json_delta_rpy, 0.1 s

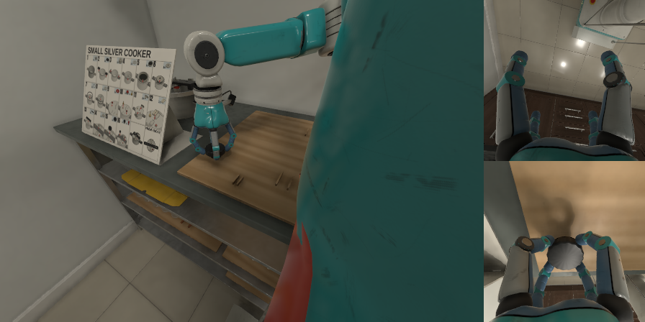R 364 -351 53, 0 0 -100, -70 72 0, 48, tips 0 -29 123, 31 0 123, 0 32 123, -30 0 123. L 302 298 149, 0 0 -100, -50 -87 0, 126, tips 0 73 123, 73 0 123, 0 -73 123, -73 0 123. Base. Head -60 38. Camera 119 -75 292, 39 -68 -62, -87 -50 0

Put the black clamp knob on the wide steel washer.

{"right": {"position": {"x": 0.4, "y": -2.3, "z": 2.6}, "rotation": {"roll": 0.0, "pitch": 0.0, "yaw": 0.2}, "grip": 0.26}}
